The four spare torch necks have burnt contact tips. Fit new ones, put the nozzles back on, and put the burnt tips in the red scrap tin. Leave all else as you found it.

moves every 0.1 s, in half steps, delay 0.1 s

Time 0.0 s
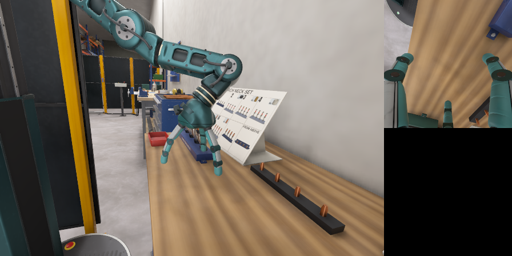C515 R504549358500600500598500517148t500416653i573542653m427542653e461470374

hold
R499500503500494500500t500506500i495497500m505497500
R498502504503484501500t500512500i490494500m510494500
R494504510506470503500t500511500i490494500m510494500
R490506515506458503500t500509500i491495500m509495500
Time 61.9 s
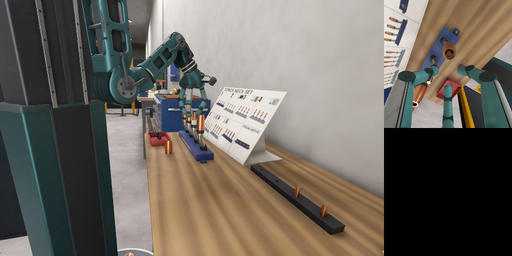C515 R499529412500600501406500466044t500469653i527515652m474515652e452504360

R429570486
R427570501
R433564509500502500500
R454554508
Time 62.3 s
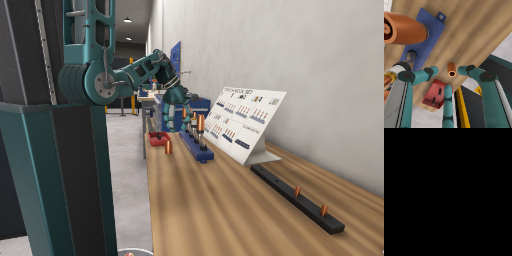C515 R484543410500600500406500466046t500469653i527516652m473515652e445503345

R475540505
R490522503
hold
hold
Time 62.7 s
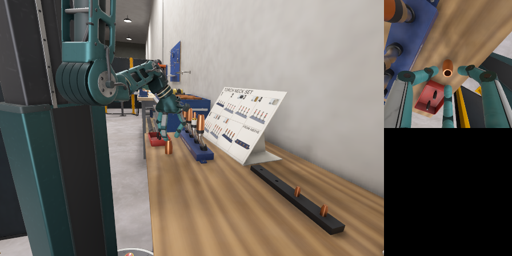C515 R479551411500600500406500467046t500469653i527516652m473515652e446502342

hold
hold
R502516499
R502532499
R502546499
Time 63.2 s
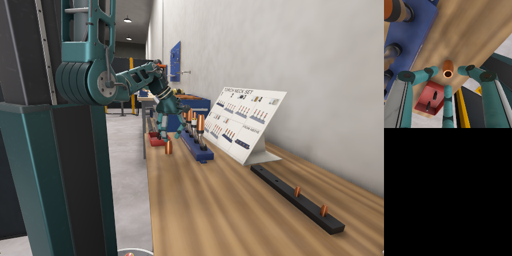C515 R479553411500600500406500467046t500469653i527516652m473515652e446502342

R500550500
R500544500
R500534500500500500500
R500518500
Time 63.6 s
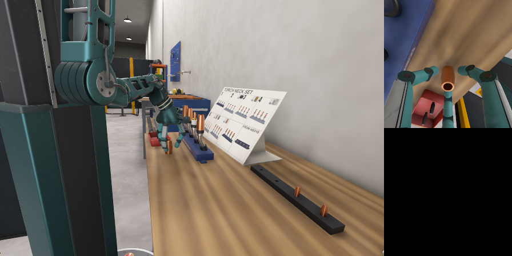C515 R479562411500600500406500467046t500469653i527516652m473515652e446502341

hold
R500500500
hold
Rt500503500i498499500m502499500
Rt500505500i496498500m504498500
Rt500505500
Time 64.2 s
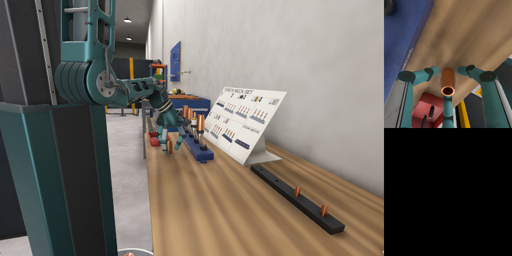C515 R479564411500600500406500467044t500470653i527515652m474515652e446502341

Rt500505500i496498500m504498500
Rt500505500i496498500m504498500
Rt500505500i496498500
Rt500505500i496498500m504498500
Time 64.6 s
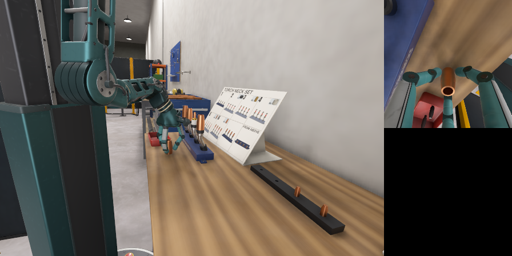C515 R479564411500600500406500467032t500477653i522513652m479512652e446502341

Rt500505500i496498500m504498500
Rt500500499i496498500m499500500
Rt500502499i499499500m501499500
Rt500513494i486492492m515491492
Rt500522489i476486484m526485484
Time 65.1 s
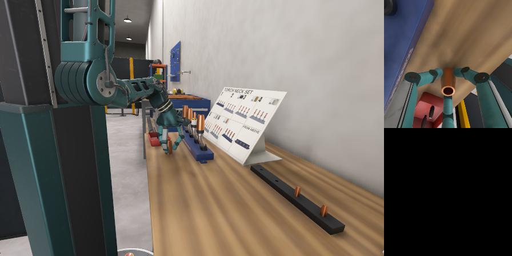C515 R479564411500600500406500467028t500479653i519511653m480512653e446502341

R500496500t500523488i474485483m527484483
R501476502
R504452500t500521489
R517424502
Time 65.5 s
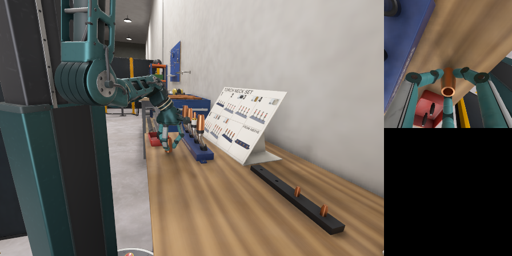C515 R480560411500600500406500467023t500481652i517510651m482511652e446502341

R532404502t500523488i474485483m527484482
R545396509t500525486i471483480m530482479
R551398512t500528483i468481476m533481475
R556400520t500529482i466481474m534480473
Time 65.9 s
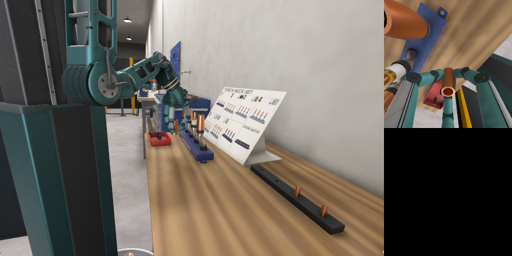C515 R487541412500600501406500467023t500481652i517510651m482510651e446503346

R559404526m534480474
R559410533m534480474
R556422539
R542450540
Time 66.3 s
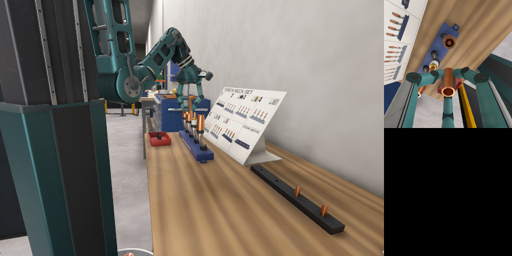C515 R499521418500600500406500467023t500482652i517510651m482510651e454503364

R529482534
R516512523
R506528510
R499524503
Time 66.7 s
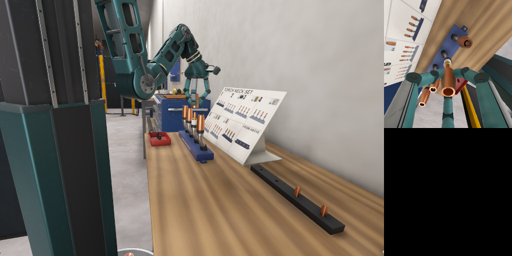C515 R505519424500600500406500467023t500482652i517510651m482510651e461501374

hold
hold
hold
R503510501500502500500
R503520501
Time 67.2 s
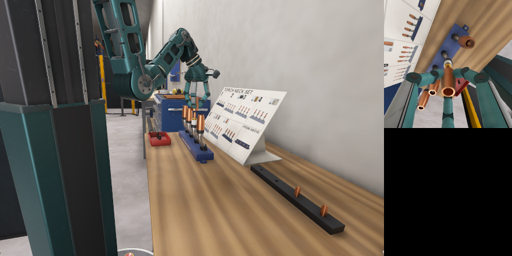C515 R504521424500600500406500467023t500482652i517510651m482510651e460502373

R500532500
R499538498
R499538498
R500534500
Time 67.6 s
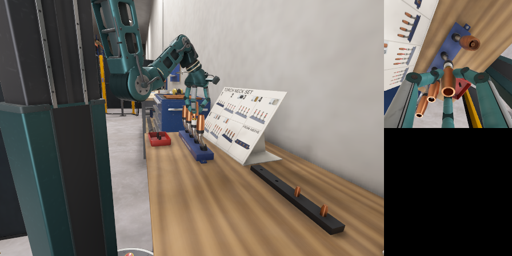C515 R505527424500600500405500468023t500482652i517510651m482510651e458502370

R500532500
R500530500
R500526500
R499524498
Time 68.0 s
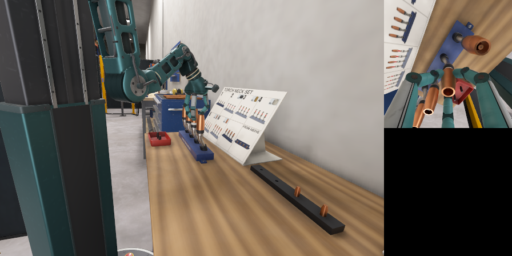C515 R505534424500600500405500468023t500482651i517510651m482510651e456503367

R499526498
R499528498
hold
R500518500
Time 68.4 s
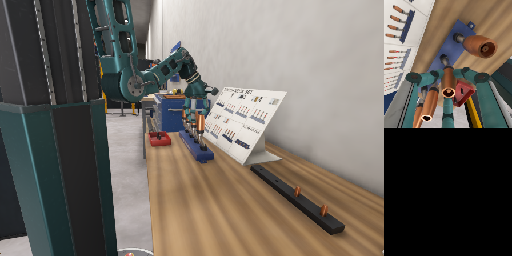C515 R505536424501600501405501468023t500482651i517510651m482510651e456503366

R500506500
R500496500
R500494500
hold
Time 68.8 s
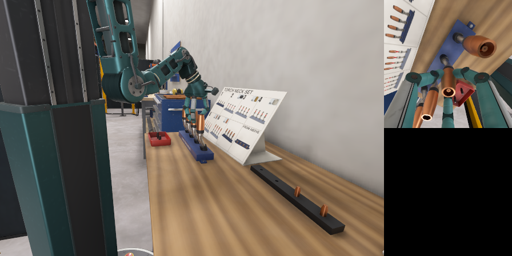C515 R505536424500600500405500468023t500482651i517510651m482510651e456503367

hold
R500498500500498500500t500522488i473484482m527484482
Rt500508497i490494496m510494496
R500498500500496500500t500499500i500500501m500500501
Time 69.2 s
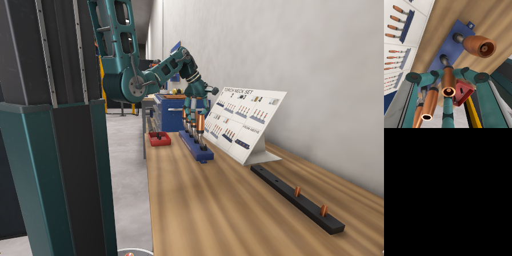C515 R505536424500600500406500467023t500482651i517510651m482510651e456503367

R500500500t500499500i501500500m499500500
R500502500500496500500t500499499i501501499m499501499
R500500500t500499499i501501499m499501499
R500482500500498500500t500494500i504503500m495503500
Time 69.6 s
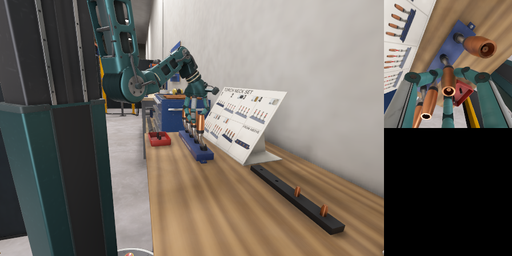C515 R505536424500600500406500465028t500479652i520511652m480512652e456503366

R500460500t500490500i507504500m493504500
R500440500t500492501i505503501m495503501
R498430504
R491432519
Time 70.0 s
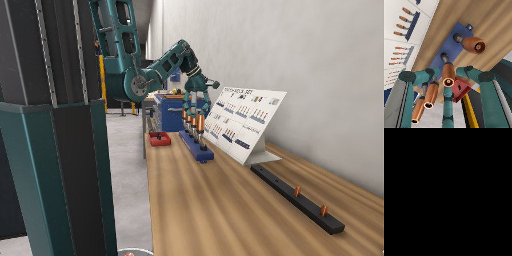C515 R505530424500600500407500464040t500472652i524514652m475514652e457503369

R481442539
R475454556
R474470566
R479496563
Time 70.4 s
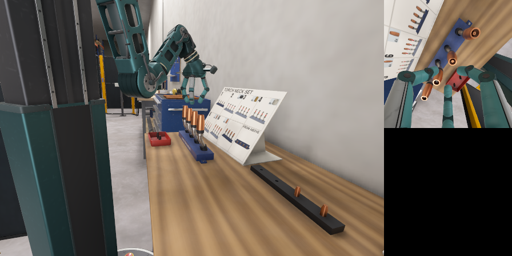C515 R501516431500600500407500464044t500469652i526515653m474515653e461500380

R488524551500502500500
R496554533
R498576517
R499576505
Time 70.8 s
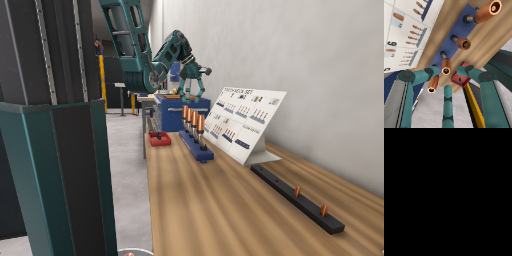C515 R499520443500600499406500465044t500469652i526515653m474515653e461498385

R498562501
R500546500
R500532500
R500518500
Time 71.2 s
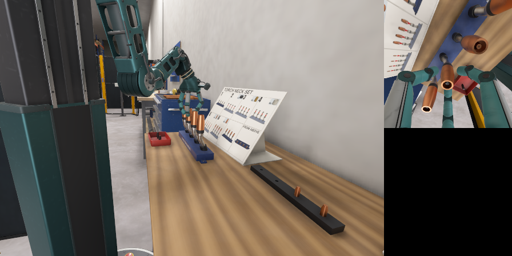C515 R498532443500600500406500465044t500469652i526515653m474515653e459500380

hold
hold
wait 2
Rt500503500i497498500m503499500
Rt500505500i495497500m504497500
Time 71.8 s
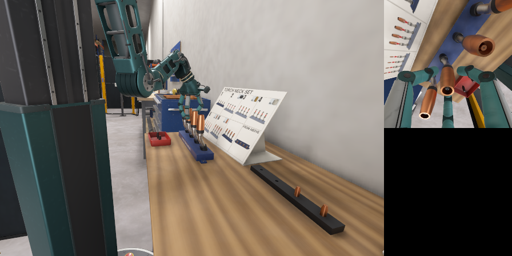C515 R498536443500600500406500465044t500470652i526515653m474515653e459500379

Rt500505500
Rt500505500i495497500m504497500
Rt500505500i495497500m504497500
Rt500505500i495497500m504497500
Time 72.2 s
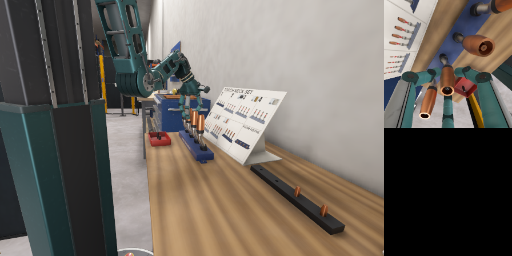C515 R498536443500600500406500465032t500476652i520512653m478513653e459500379

Rt500500499i495497500m505497500
Rt500499500i499500500m505497500
Rt500507498i492495496m507496497
Rt500520492i478487486m520488488
Rt500529485i467481475m531482477
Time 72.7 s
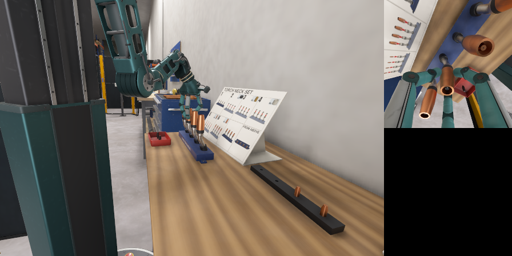C515 R498536443500600500406500465027t500476653i518511653m482510653e459500379

Rt500523488i472483481m525485483
R500496500t500525486i470482478m528484480
R500488500t500528484i467480475m530482477
R500476500t500530482i464479471m533481473
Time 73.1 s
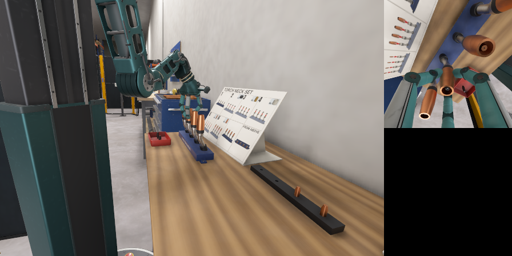C515 R498536443500600500406500465024t500479652i517510652m483510652e459500379

R500460500
R500444500
R498436497t500527485i467480475m531482477
R495432496t500523488i472483480m526485482
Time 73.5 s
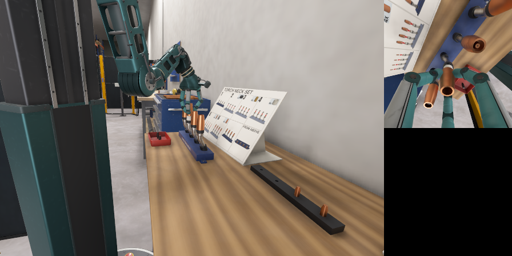C515 R499529443500600500406501465023t500479652i517510652m483510652e460500382

R488450488t500525486i469481477m529483479
R476476479t500528483i466479473m532481475
R462508462t500530482i464478471m534480473
R450534450i465478472
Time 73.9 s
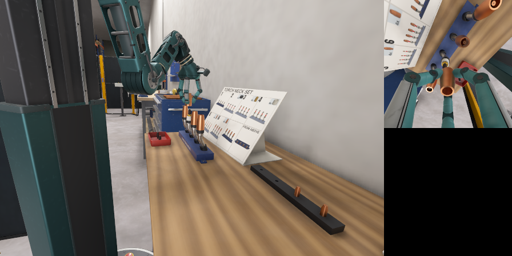C515 R497519442500600500406501465023t500479652i517510652m483510652e460499384

R448558443t500529483i465478472
R453570439i465478472
R461578442
R469580444
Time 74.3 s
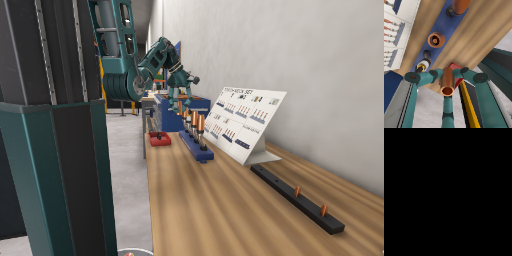C515 R486529430501600500406501465023t500479652i517510652m483510652e453503368

R476584442
R482586441
R490584443
R497580448i465478472
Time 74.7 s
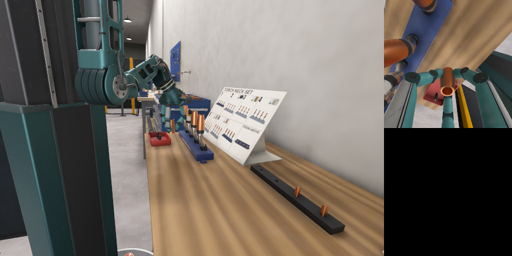C515 R480547418500600500406500465023t500479652i517510652m483510652e448503349

R502566464i465478472
R502550480i465478472
R501532495i465478472
R502520499500502500500i465478472
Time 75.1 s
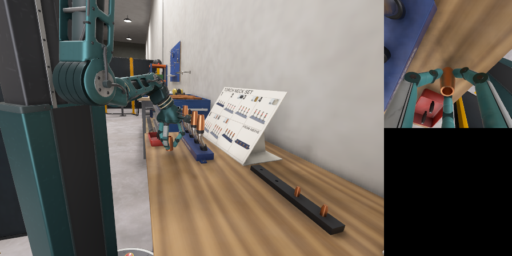C515 R480561410500600500406500465023t500479652i517510652m483510652e445502340

R500510500i465478472
R500502500500500500500i465478472
Ri465478472
Ri465478472
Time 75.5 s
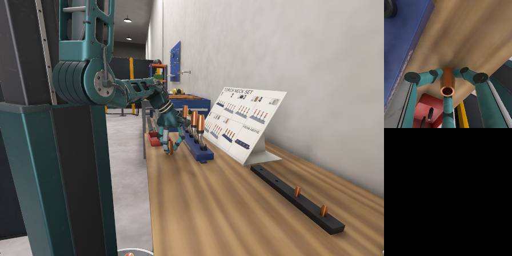C515 R480564410500600500406500465023t500479652i517510652m483510652e445502340

R500500500t500523488i472482481m527484482
Rt500508497i490493495m510494495
R500500500500498500500t500499500i500500501m500500501
R500500500500496500500t500499500i501500500m499500500
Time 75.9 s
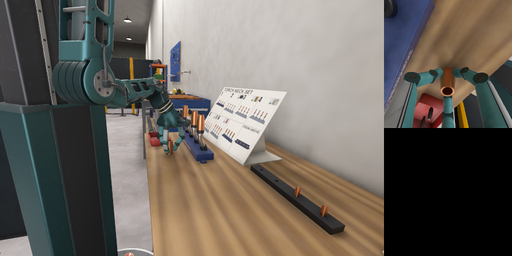C515 R480564410500600500406500465025t500479652i518510653m483510652e445502340

R500500500500496500500t500499500i501501500m499501500
R500500500500496500500t500498499i501501499m499501499
R500498500t500495499i506503499m495503499
R500482500500498500500t500493500i507504499m493504499
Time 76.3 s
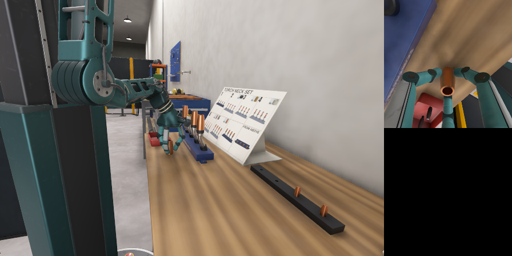C515 R480564410500600500407500462030t500476652i520511653m481511652e445502340

R500460500t500496501i505503500m494503500
R498434501
R499416505
R498408520
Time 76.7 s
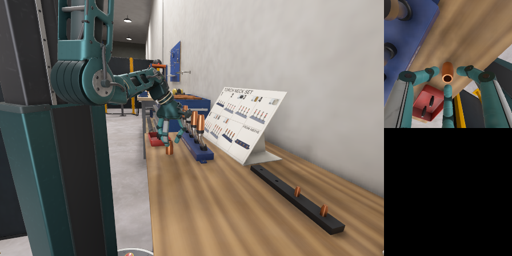C515 R480556410500600500408500462042t500471652i525515652m475515652e445502340

R500408535
R510416552498502501500
R521424564
R535432568
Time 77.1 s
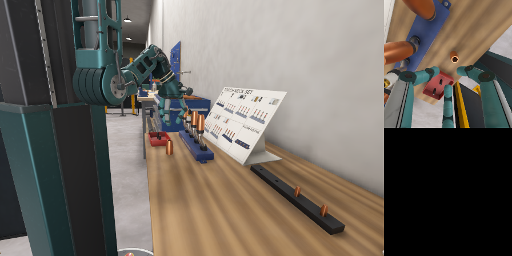C515 R480537417500600500407500462042t500471653i525515652m475515652e448503350

R545438569500502500500
R552446569
R555456570500502500500
R552476565
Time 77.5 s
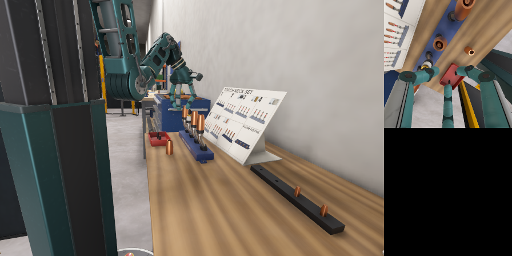C515 R491523433500600500407500464042t500471653i525515652m475515652e455502372

R542494556
R527510538
R514520520502502499500
R504516507
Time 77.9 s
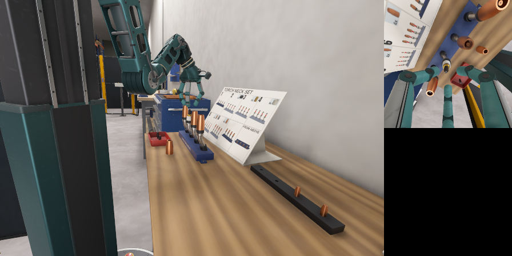C515 R498522443500600499407499464042t500471653i525515652m475515652e461499384

hold
hold
hold
R501514502t500503500i498499500m501499501
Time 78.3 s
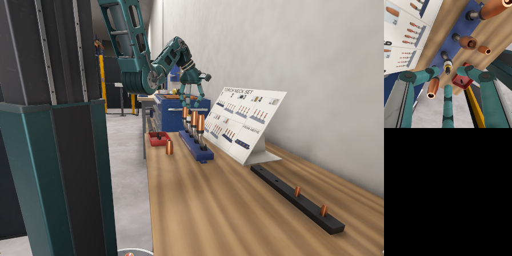C515 R499524443500600500406500465042t500471653i525515652m475515652e461499384

R500528500t500505500i496498500m503498501
R499534498t500505500
R499530498t500505500i496498500m505497500
R500518500t500505500i496498500m505497500
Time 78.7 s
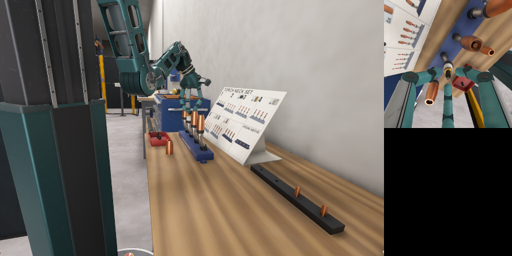C515 R499529444500600500406500465034t500476653i522513652m477513653e460499382

Rt500505500i496498500m505497500
Rt500505500i496498500m505497500
Rt500505500i496498500m505497500
Rt500505500i496498500m505497500
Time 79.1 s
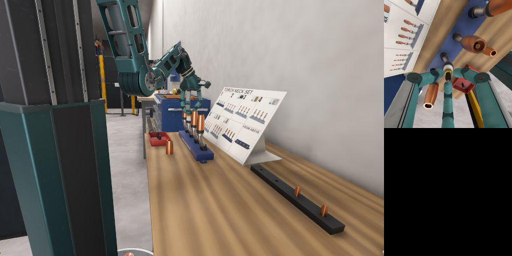C515 R499531444500600500406500465022t500482653i518510652m483510653e460500381

Rt500505500i496497500m505497500
Rt500505500i496497500m505497500
Rt500505500i496497500m506497500
Rt500505500i495497500m506497499
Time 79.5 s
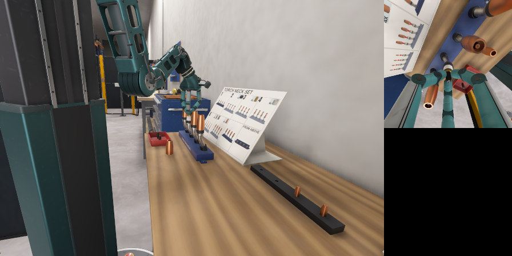C515 R499531444500600500406500465011t500488653i513508653m488507653e460500381

Rt500500499i498499500m501499499
Rt500506497i494496496m508495495
Rt500511494i488493492m514492491
R500492500
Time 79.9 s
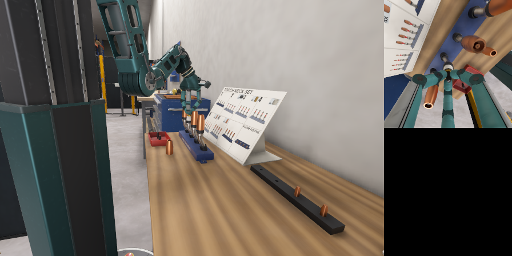C515 R499531444500600500406500465008t500489653i512507653m490506653e460500381

R500480500
R500464500t500509495
R497456499
R490462499
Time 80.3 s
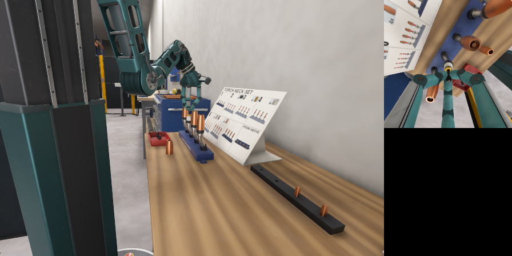C515 R499525444500600500406500465007t500490652i511507652m490506653e460499383

R478480499
R458510499
R438538501500498500500
R425558507
